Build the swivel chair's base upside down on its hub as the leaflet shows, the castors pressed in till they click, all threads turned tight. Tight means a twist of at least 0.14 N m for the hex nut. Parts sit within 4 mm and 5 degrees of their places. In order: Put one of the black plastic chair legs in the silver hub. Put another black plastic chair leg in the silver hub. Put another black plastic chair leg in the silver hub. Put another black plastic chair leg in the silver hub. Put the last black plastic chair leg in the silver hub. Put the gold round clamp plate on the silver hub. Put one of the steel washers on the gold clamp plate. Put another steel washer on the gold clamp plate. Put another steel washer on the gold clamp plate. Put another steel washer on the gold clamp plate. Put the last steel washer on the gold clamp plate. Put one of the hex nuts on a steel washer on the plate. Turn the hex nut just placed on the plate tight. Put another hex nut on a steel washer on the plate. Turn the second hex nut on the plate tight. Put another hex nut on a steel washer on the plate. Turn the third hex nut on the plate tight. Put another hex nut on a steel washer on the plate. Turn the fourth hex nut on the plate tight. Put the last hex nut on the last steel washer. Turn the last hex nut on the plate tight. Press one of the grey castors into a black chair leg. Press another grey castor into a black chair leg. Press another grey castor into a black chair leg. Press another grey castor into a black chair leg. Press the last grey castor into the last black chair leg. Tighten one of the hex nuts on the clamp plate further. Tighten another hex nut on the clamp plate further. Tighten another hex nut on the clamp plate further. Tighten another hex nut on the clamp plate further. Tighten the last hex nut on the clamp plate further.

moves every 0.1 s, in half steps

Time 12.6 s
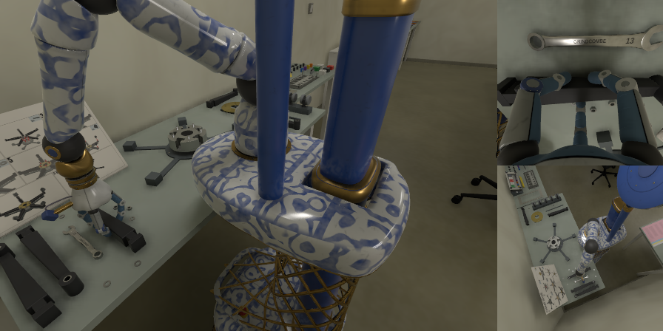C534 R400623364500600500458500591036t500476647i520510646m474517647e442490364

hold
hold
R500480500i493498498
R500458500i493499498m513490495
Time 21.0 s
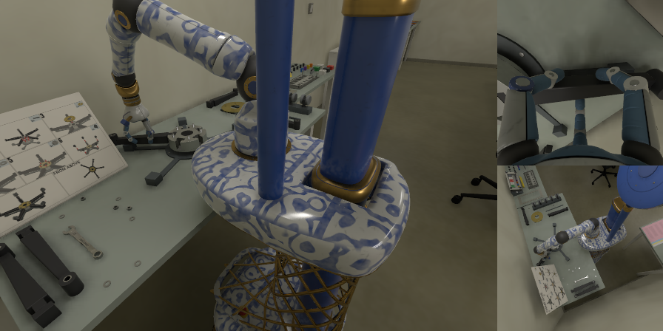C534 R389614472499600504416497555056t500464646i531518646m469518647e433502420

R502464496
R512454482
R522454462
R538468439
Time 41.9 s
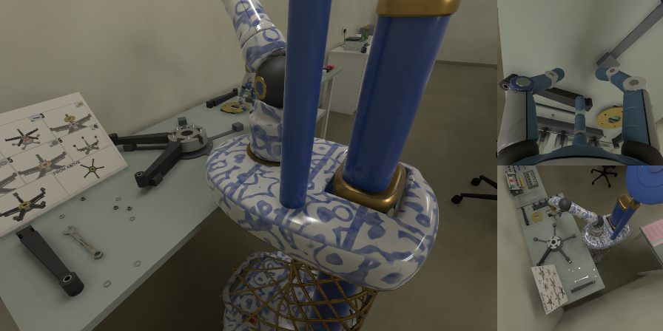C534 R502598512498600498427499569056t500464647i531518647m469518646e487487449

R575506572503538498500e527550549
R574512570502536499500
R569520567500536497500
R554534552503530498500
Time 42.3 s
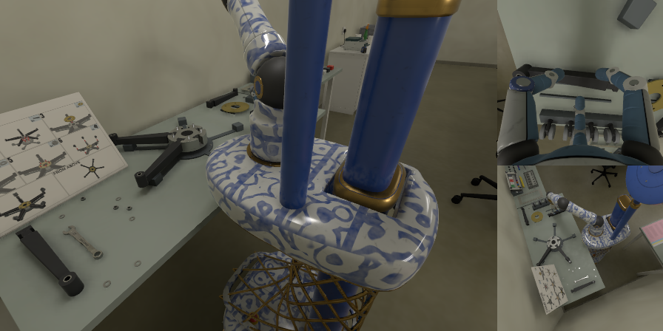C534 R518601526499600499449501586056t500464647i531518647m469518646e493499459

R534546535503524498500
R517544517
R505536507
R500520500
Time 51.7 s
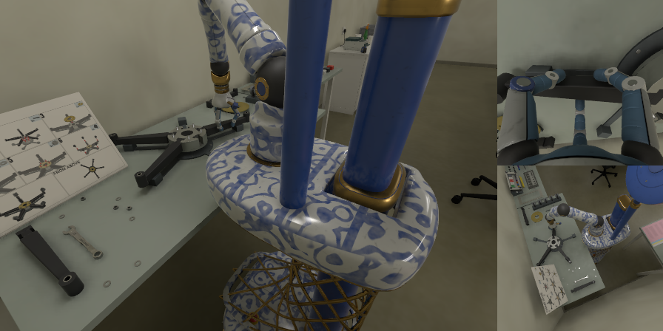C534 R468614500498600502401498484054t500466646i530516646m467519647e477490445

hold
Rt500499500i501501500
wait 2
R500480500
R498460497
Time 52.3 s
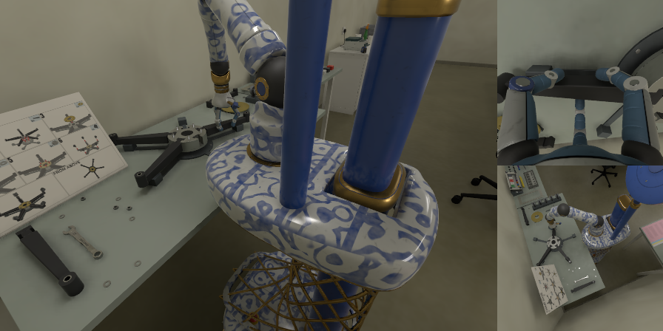C534 R468614500498600502401498484056t500464646i531518646m469518647e477489445

R490444482498506501500
R479440463498512501500
R464452435498516501500
R450470415499518498500
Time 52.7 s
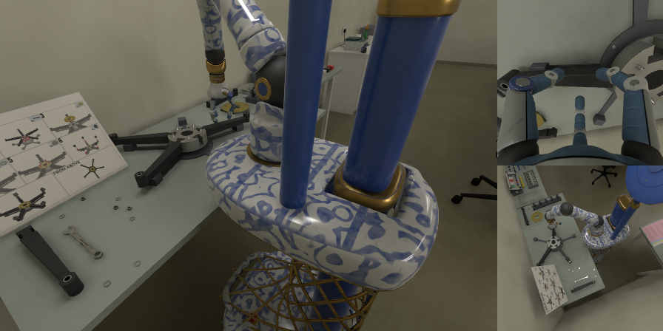C534 R464602493497600502400497492056t500464646i531518646m469518647e477480435

R444484407499522498500
R442492404497522500500
R444496403498522501500e473480434
R444498403498520501500
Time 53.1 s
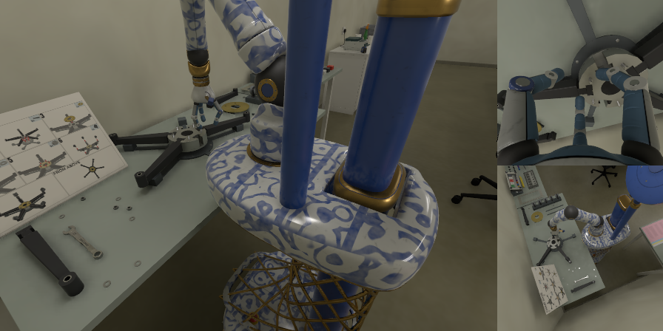C534 R452599473498600502400498507056t500464646i531518646m469518647e471474421

R442500404497520500500
R444500403497522500500
R444500403498522501500
R442500404498522501500
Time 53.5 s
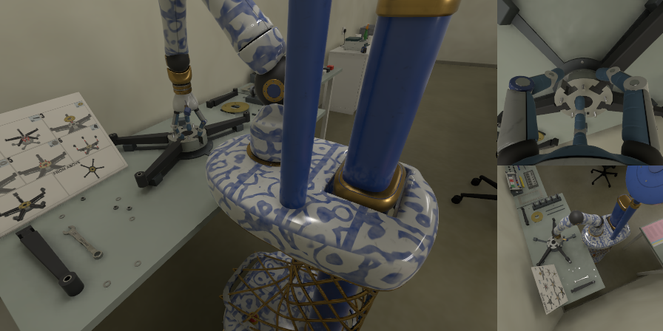C534 R442599455498600502402498521056t500464646i531518646m469518647e467472407

R442500404497520500500
R442500404497520500500e480504431
R444500403498522501500e482506429
R442500404498522501500
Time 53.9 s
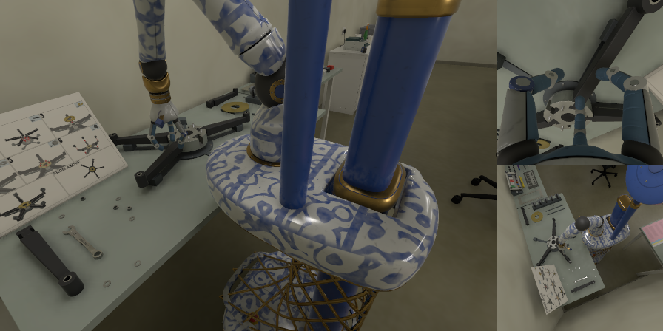C534 R428599432499600501407498538056t500464646i531518646m469518647e463473393

R443500405498520501500
R442500404498520501500
R444500403498522501500
R444500403498522501500
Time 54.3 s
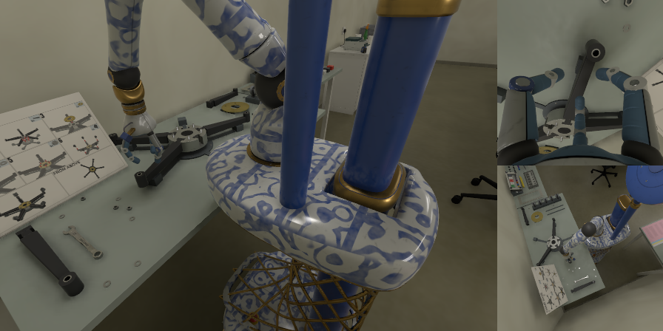C534 R416599411499600501414498552056t500464646i531518646m469518647e460475379

R443500405498522501500
R443498405498520501500e490526434
R442498404498520501500
R441500402498522501500
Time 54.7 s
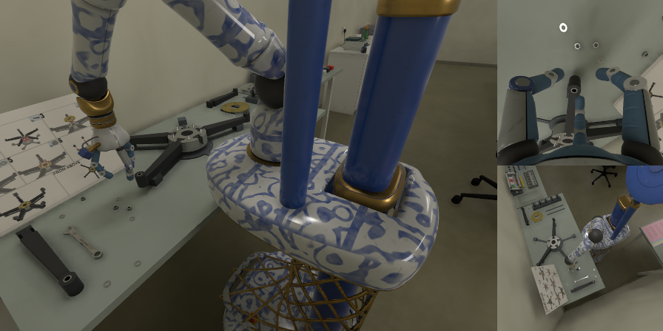C534 R404599391499600501423499564056t500464646i531518646m469518647e458480365

R442500404497522500500
R443500405498522501500
R443500405498522501500
R442500404498520501500
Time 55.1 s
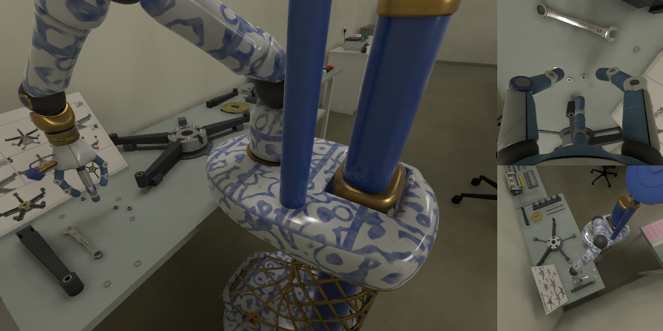C534 R392599370500600501435499576056t500464646i531518646m469518647e456488354

R442502404498520501500
R444506403498522501500e484560457
R444512403498522501500
R446520409498520501500
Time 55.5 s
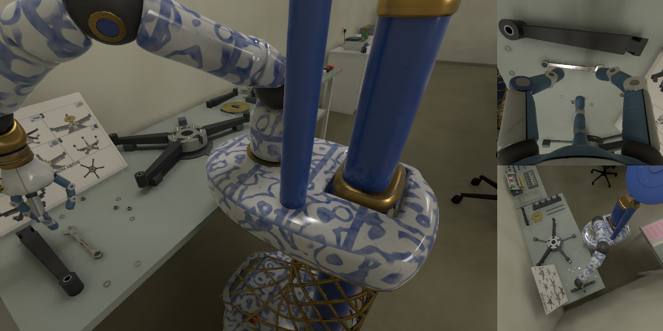C534 R380601350500600500447500585056t500464646i531518646m469518647e453501345

R455536429498516501500
R469548453498514501500
R484546477
R494536495
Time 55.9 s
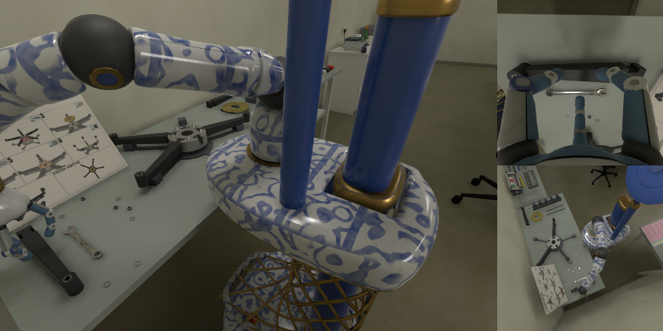C534 R373608339501600500456500590056t500464646i531518646m469518647e448514343

R498520501
hold
R501500502
hold
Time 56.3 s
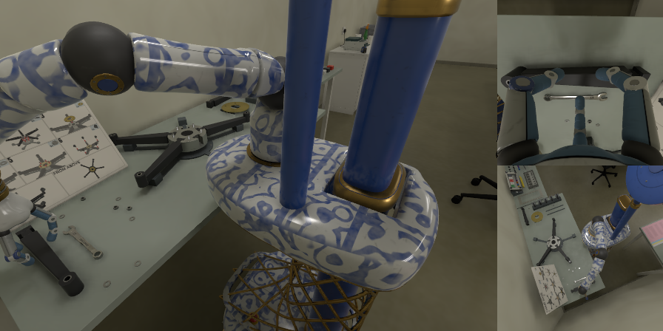C534 R373612338500600500456500590056t500464646i531518646m469518647e447515343

hold
hold
R501512502
R500524503
R500538503
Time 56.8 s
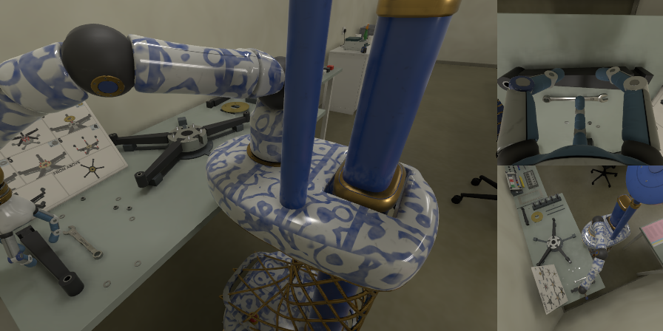C534 R373614339500600500456500590056t500464646i531518646m469518647e447517343

R500544503
R501540502
R500528500
R500512500
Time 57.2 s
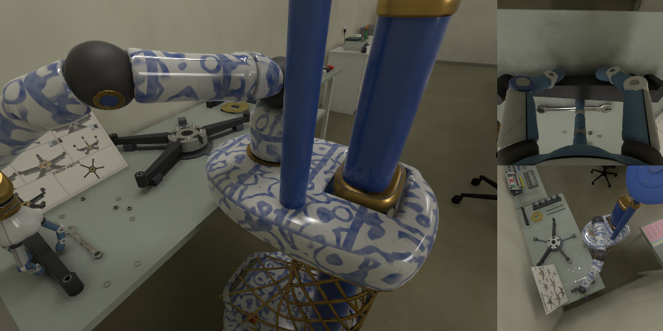C534 R373623339500600500456500590056t500464646i531518646m469518647e445521344

hold
hold
Rt500502500i498499500m503498499
R500500500t500508500i493496500m508496499
Rt500512500i490494500m511494500
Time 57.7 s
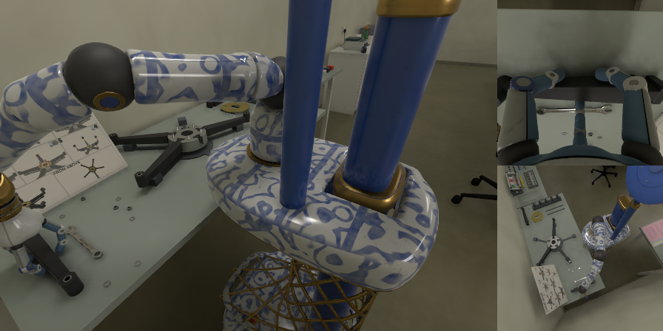C534 R373623339500600500456500590050t500467646i529517646m471516646e445522344

Rt500512500i490494500m510495500
Rt500499500i499500500m501500500
Rt500501498i496500498m505497497
Rt500504497i492498496m510493495
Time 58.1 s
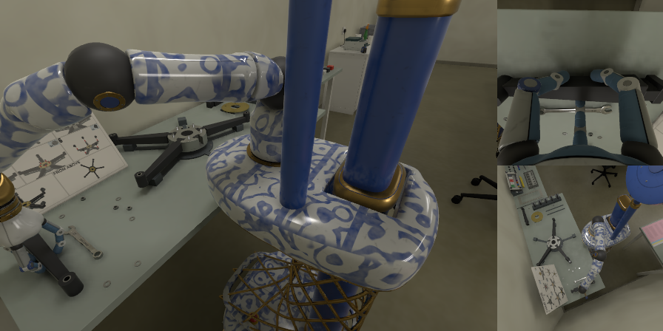C534 R373623339500600500456500590041t500472646i525513647m474515647e445522344

Rt500506497i491497496m511493495
Rt500508498i490497497m512492496
Ri490498497m512493495
hold
Rt500506498i492500498
hold
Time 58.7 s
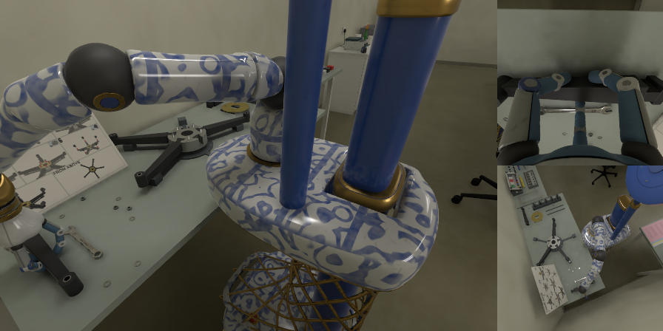C534 R373623339500600500456500590036t500475646i522511645m475515646e445522344

R500496500i491500498m511492496
R500480500
R503460500
R520436503e524450486
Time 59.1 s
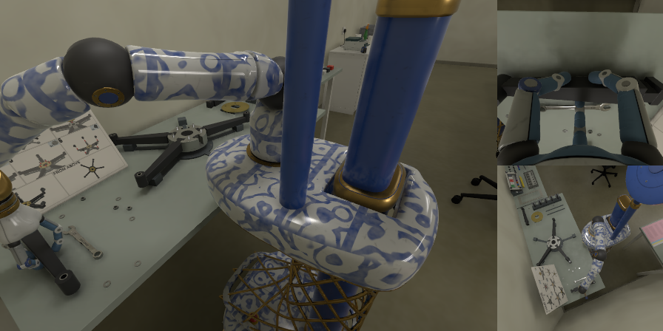C534 R373621339500600500456500590036t500475646i521511646m474514647e446519344

R539420507e538426481
R560416509i492501497
R575422513
R578434514m513492494
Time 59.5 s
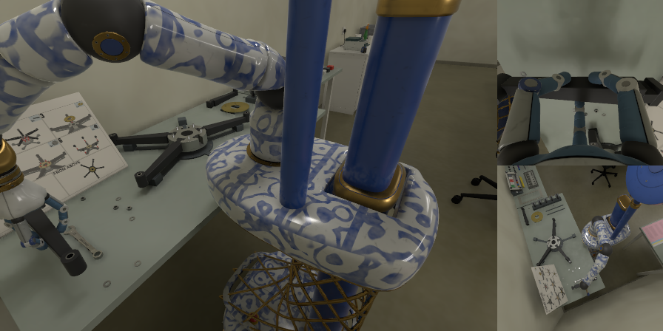C534 R384604341499600499456500590036t500475645i521512645m473514647e456501340

R570446512i493496497m514493495
R551466510
R536484506
R518494502i492498497m513493495
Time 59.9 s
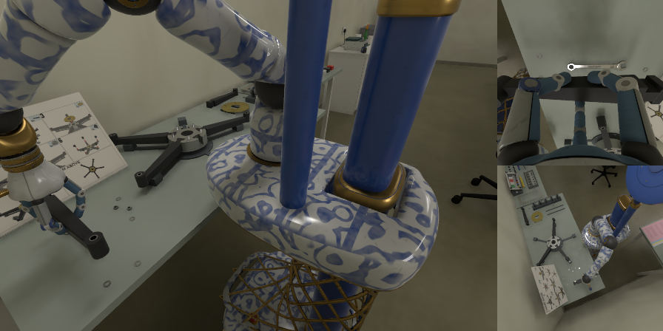C534 R395596343499600500456500590035t500476645i521509645m474515647e465490341

Ri492500497
Rm512492495
hold
R501498502
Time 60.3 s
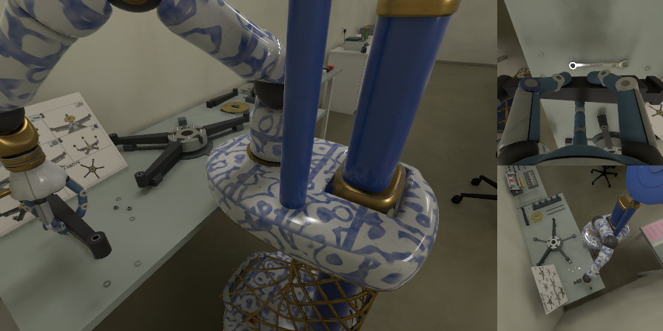C534 R396596343500600500456500590035t500476645i521509645m474514647e466489340

B502495500
B505487500
B508478500
B511469500
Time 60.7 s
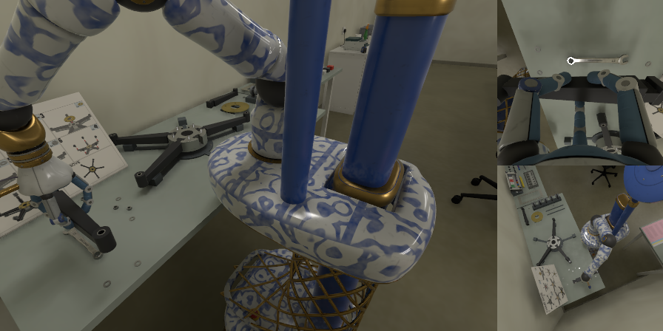C534 R397596346500600500456500590035t500476645i520509645m474514647e467489345

Ri492501498m512492495 B514460500
B517452500
B519446500
B521441500
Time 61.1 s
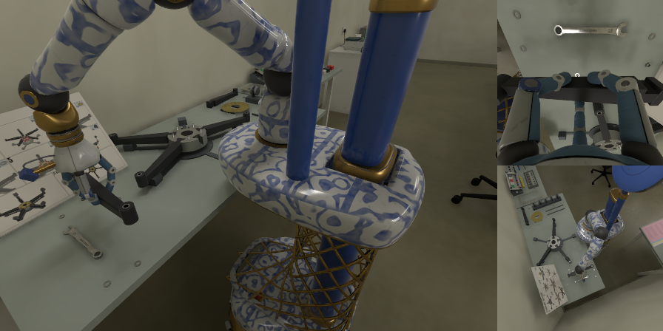C534 R403596367500600500456500590035t500476645i520510645m474514647e472489365

B522438499
B523435499
B524433500
B524433500
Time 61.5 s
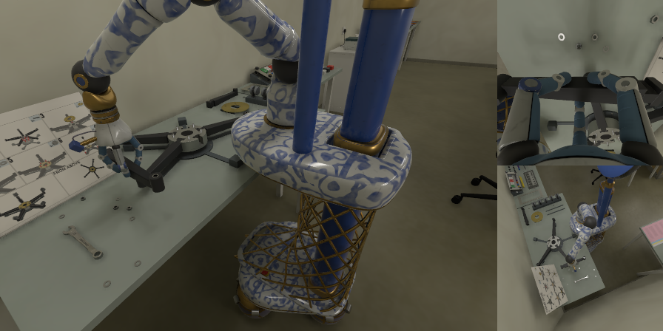C534 R411596395500600500456500590035t500476645i520510645m474514647e480489393

B523435500
B522438500
B521442500
B519448500
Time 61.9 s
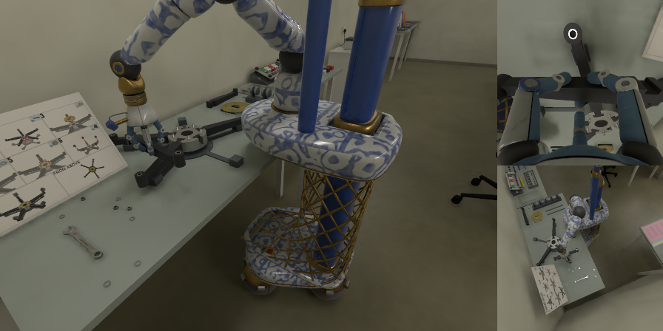C534 R417596419500600500456500590035t500476645i520510645m474514647e488489420

Ri492502498m512491495 B516455500
B513462500
B510470499
Ri494497497m514494495 B507479500
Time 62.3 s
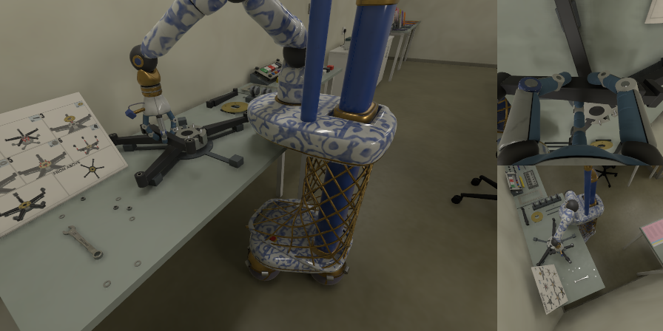C534 R423596438500600500456500590035t500476645i519511645m473513647e492489437

B504489500
hold
hold
Ri493500498
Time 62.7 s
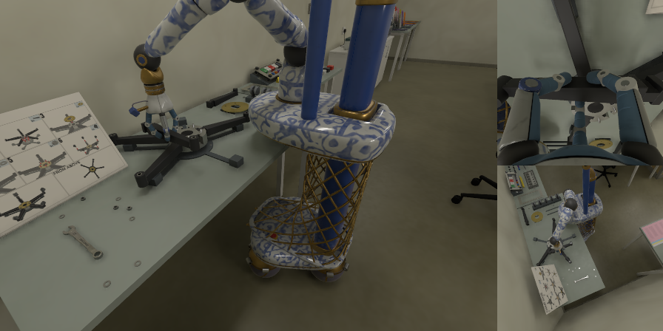C534 R424596442500600500456500590034t500476645i520508644m474515647e493489440

Rm513492495
hold
Ri493501498
hold
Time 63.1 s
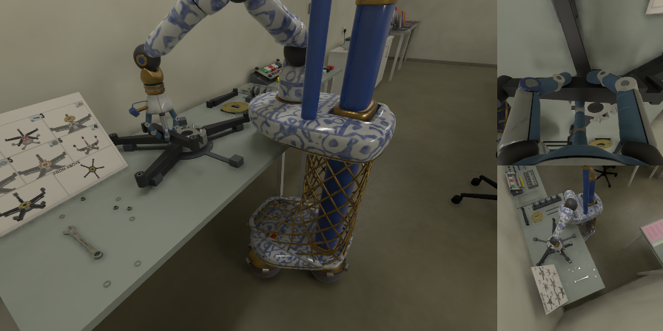C534 R424596442500600500456500590034t500476645i520509644m474515647e493489440

hold
R517492503497500500500
R535486507
R560486512494500499500
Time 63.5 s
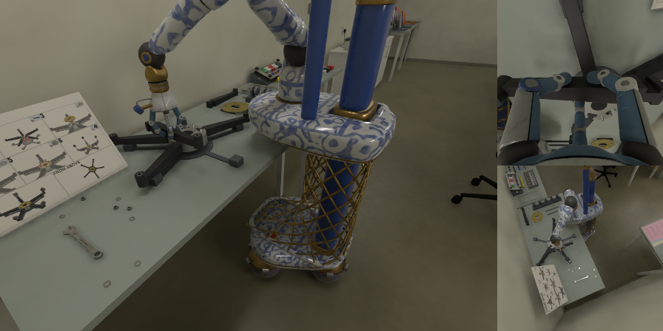C534 R427595443500600499456501590034t500476645i520509644m474514647e495486441

R578490513492500499500
R595494516490500500500
R603498518490500500500
R604500519490500497500
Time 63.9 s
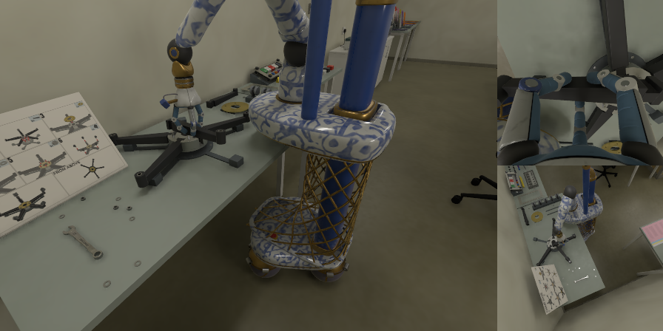C534 R448594446499600491456508590034t500476645i520509644m474514647e505474447

R602502519490500497500i492502498m512491495
R590508517490500497500
R574512514493502497500
R545520508496500498500i494498498m514494495e501496509
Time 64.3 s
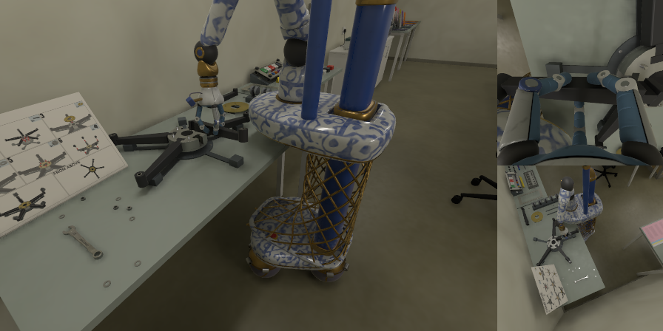C534 R466596449500599485457514589034t500476645i519510644m473514647e512466456

R520522503e488508494
R504516502e487510492
Rm513492495
Ri493500498
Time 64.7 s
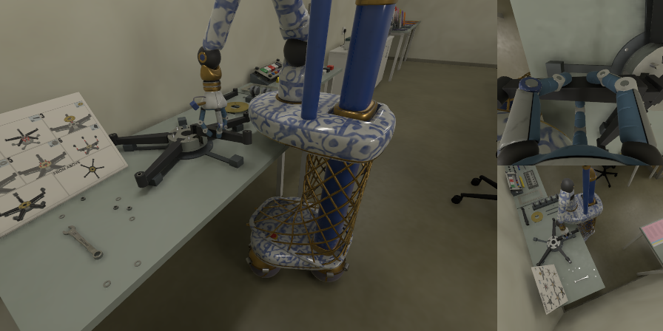C534 R467599450500599484456514589034t500477645i520508645m474515647e510467455

hold
R500500500
R497508500502502499500
R496518498505504497500
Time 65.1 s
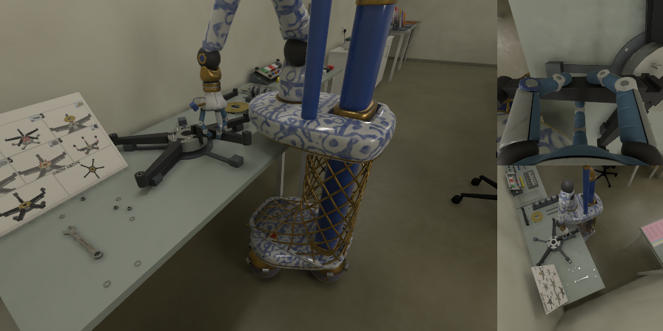C534 R466600450501599485457514589034t500477645i520509645m474515647e509468455

R496518498
R500514500
R499510506i492501498m512491495
R499506508
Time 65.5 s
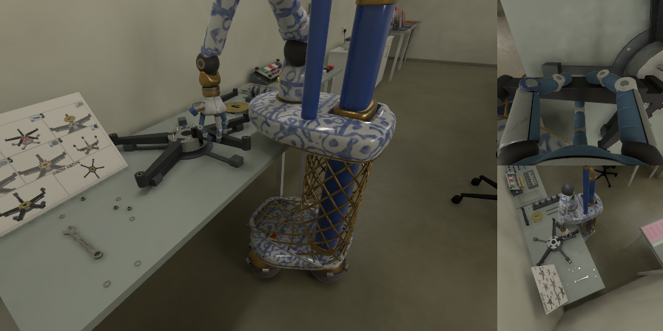C534 R466603450502599486458513590034t500477645i519509645m473514647e506471452

R500504507
R502504506500504500500
R501506502503504498500
R500508497507504495500
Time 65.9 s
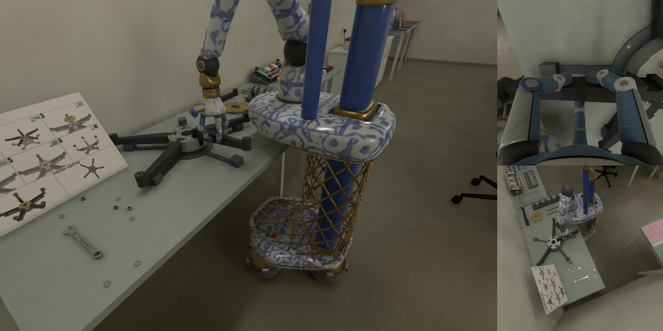C534 R466605451502599487459513591033t500477645i520508645m473514647e505471452

R499510496511498492500i492503498
R498512497513494491500i492503497
R498516497511494492500
R499520496510498493500
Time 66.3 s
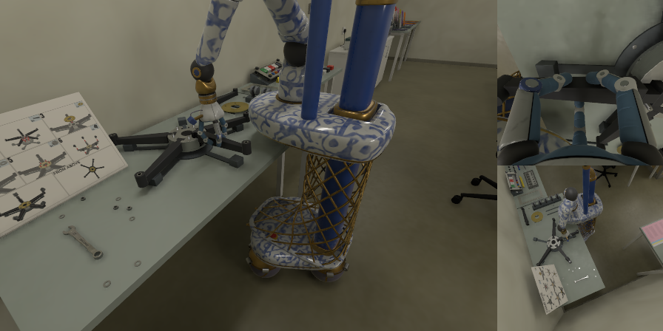C534 R466608450509600496457507590033t500477645i519508644m473514647e504476445

R502522499506500498500
R500524500504500502500i493503498
R503524500505500507500
R503520498506500508500
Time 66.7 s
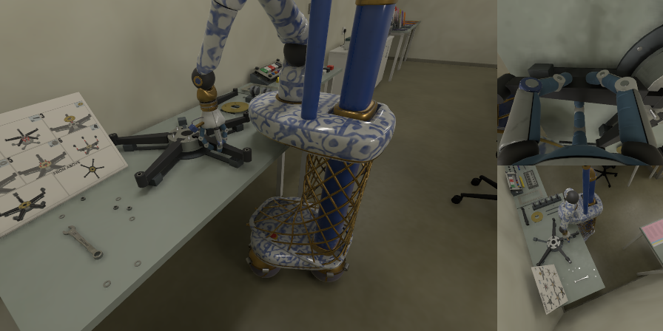C534 R466614450507600500457502590033t500477645i519508644m473514647e503480441

R503514498507500510500i493504499
R502508499507500510500
Rt500503499
Ri492503498
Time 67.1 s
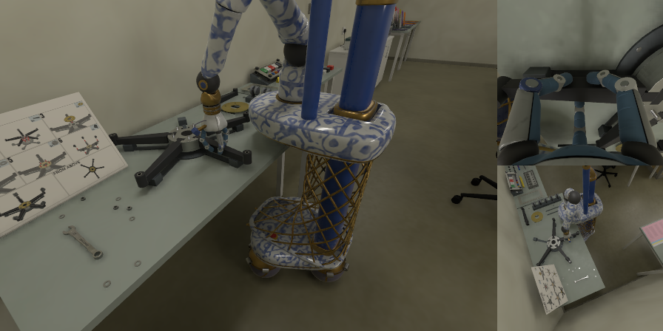C534 R466615450501600504457497590033t500478645i519509645m473514647e504481438

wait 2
R502502499t500502499i495501498m510494496
Rt500501500i498501500m503498499
R501500502t500499500i501500500m499500500
Rt500498500i501501500m499500500
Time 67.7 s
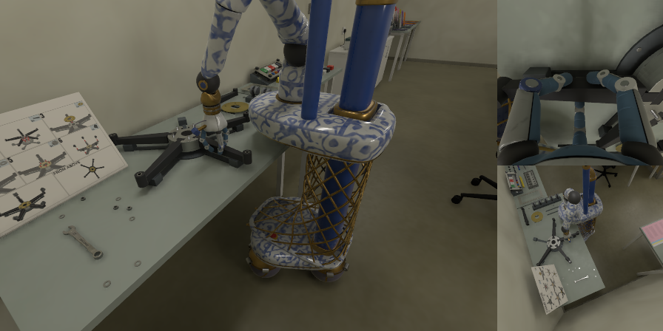C534 R466615449502600504457497590034t500478645i520509645m472515647e504481438

Rt500497500i502502500m499500500
R500500500t500497500i502502500m498501500
Rt500493501i507505501m496503500
Rt500491501i510508501m495503499
Rt500492501i508507501m498502499
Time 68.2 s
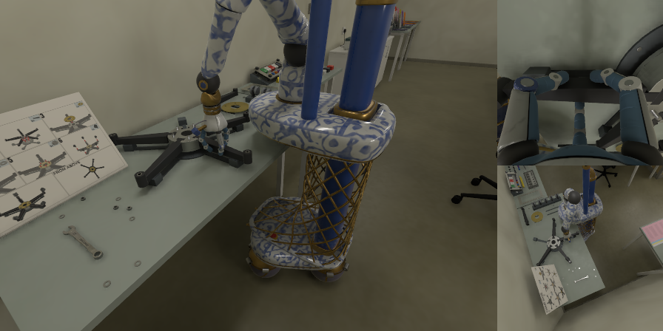C534 R466616450502600504457497590047t500470645i526513645m468517647e504481438

Rt500494501i505505501m501501499
Rt500497501i502502501
Rm501500500
hold
hold
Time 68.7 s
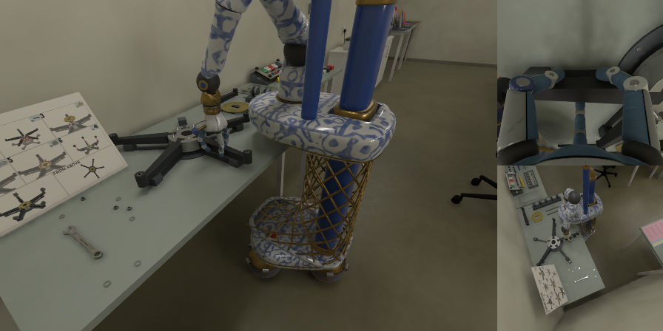C534 R466616450502600504457497590056t500464646i531518646m468518646e504481438

R500480500
R501460504498498501500
R501444519498492501500
R498440543500484500500
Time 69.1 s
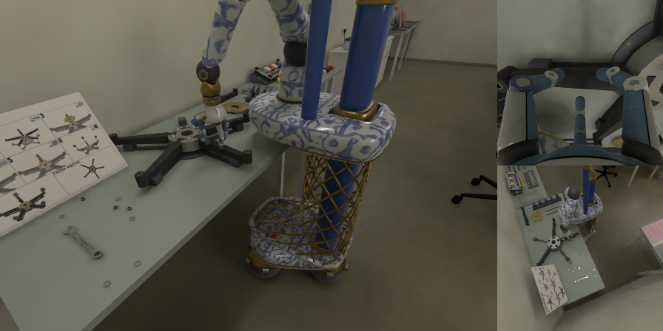C534 R466607452501600503453497588056t500464646i531518646m469518646e508476442

R495452572500478497500e509464547
R493470598500472497500e487474558
R493484611499470498500e472480564
R494492612500470500500e469484566
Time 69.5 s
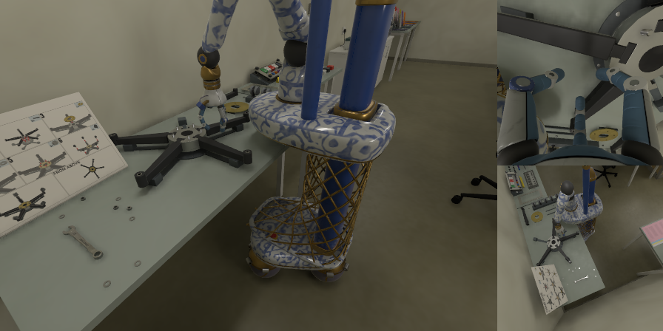C534 R465601473501600502437499577056t500464646i531518646m469518646e507470454

R493496611500470500500
R494498612502470499500
R493498611502470499500
R493498611502470499500
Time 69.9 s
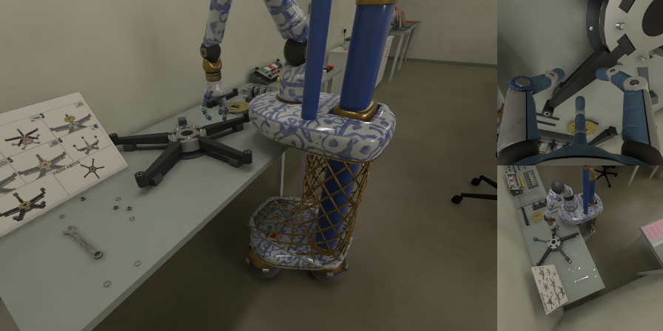C534 R463600496501600502421499562056t500464646i531518646m469518646e500468469

R493500611500468500500
R493500611500468500500
R494498612502470499500
R494498612502470499500
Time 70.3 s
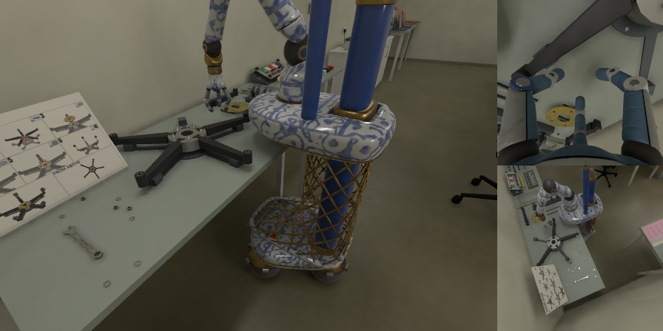C534 R462600520501600502409500542056t500464646i531518646m469518646e495469484

R493500611500470500500e478516562
R493500611500470500500
R493498611500470500500
R491498612500470500500
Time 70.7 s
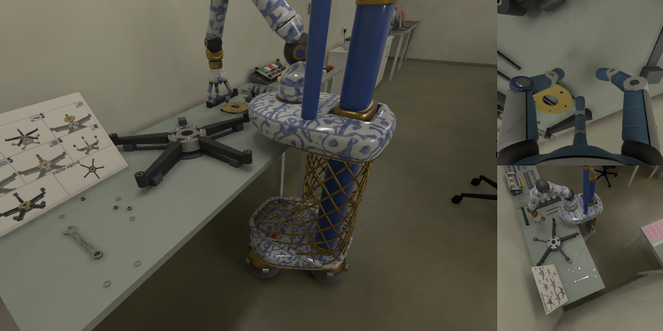C534 R460600543501600501402500521056t500464646i531518646m469518646e491473499

R494498612500470500500
R493498611502470499500
R493498611503470500500
R493500611501470502500
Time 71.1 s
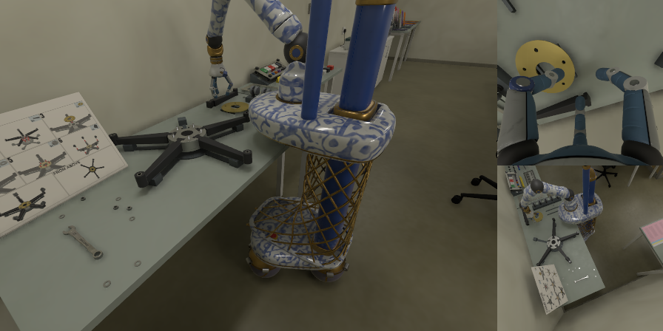C534 R458600567501600501400501499056t500464646i531518646m468518646e489479514

R494500612500470500500
R491500612500470500500e496548567
R491500612501470502500e499552567
R493504611501470502500e502558569
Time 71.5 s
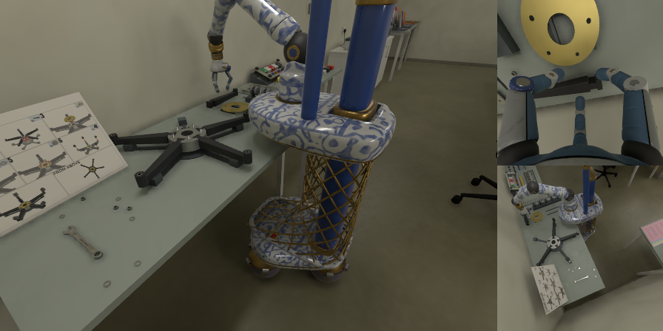C534 R457600590501600500403501477056t500464646i531518646m468518646e488490529

R493512611501470502500
R492520606501470502500
R493534583501474502500
R495546555501480502500
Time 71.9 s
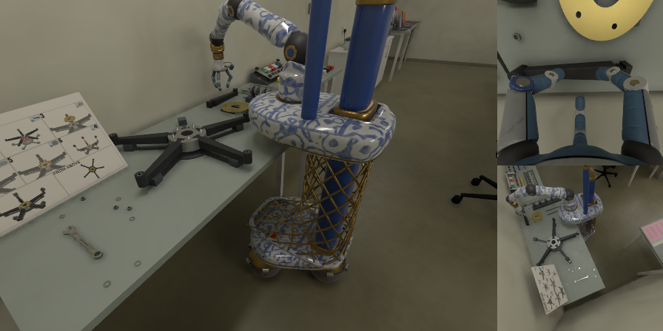C534 R456605610500600499409500458056t500464646i531518646m468518646e490506544

R497546527
R499538508
R497520500
R499508498
